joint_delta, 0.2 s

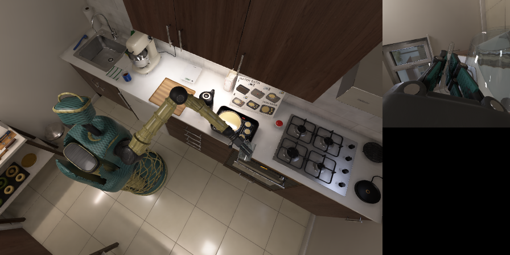R joints 123 10 -47 98 -89 -36 -91, 564 -901 212, -19 -95 -24, 47 13 -87, 9. Torso joints 693. Base. Camera 48 -779 1544, 31 24 -92, 55 -83 -3

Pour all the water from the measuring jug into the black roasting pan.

R499497499499500498496491 B500500500
